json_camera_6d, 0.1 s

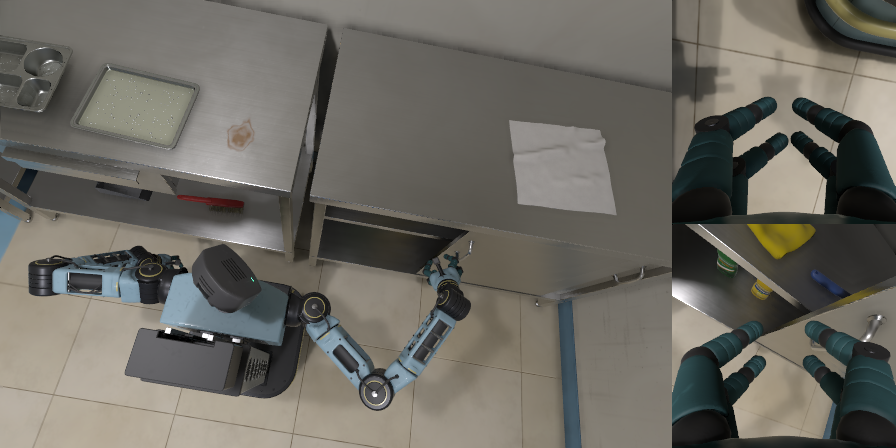R 332 131 1212, 10 -37 92, 88 -39 -25, 36, tips 19 -26 131, 19 26 131, -19 26 131, -19 -26 131. L -653 186 1559, 18 30 94, 2 95 -31, 13, tips 18 15 131, 19 -14 131, -19 -3 128, -19 15 131. Camera 1822, 9 -35 -93
{"right": {"position": [0.332, 0.131, 1.212], "rotation": [-0.457, -0.843, -0.285, 0.884, -0.393, -0.253], "gripper": 0.036, "thumb": [0.019, -0.026, 0.131], "index": [0.019, 0.026, 0.131], "middle": [-0.019, 0.026, 0.131], "ring": [-0.019, -0.026, 0.131]}, "left": {"position": [-0.653, 0.186, 1.559], "rotation": [0.983, -0.072, -0.169, 0.017, 0.952, -0.305], "gripper": 0.013, "thumb": [0.018, 0.015, 0.131], "index": [0.019, -0.014, 0.131], "middle": [-0.019, -0.003, 0.128], "ring": [-0.019, 0.015, 0.131]}}

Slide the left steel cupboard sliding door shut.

{"right": {"position": [0.358, 0.146, 1.215], "rotation": [-0.315, -0.819, -0.480, 0.946, -0.229, -0.230], "gripper": 0.036, "thumb": [0.019, -0.027, 0.131], "index": [0.019, 0.026, 0.131], "middle": [-0.019, 0.026, 0.131], "ring": [-0.019, -0.026, 0.131]}, "left": {"position": [-0.653, 0.186, 1.559], "rotation": [0.983, -0.072, -0.169, 0.017, 0.952, -0.306], "gripper": 0.013, "thumb": [0.018, 0.015, 0.131], "index": [0.019, -0.014, 0.131], "middle": [-0.019, -0.004, 0.128], "ring": [-0.019, 0.015, 0.131]}}
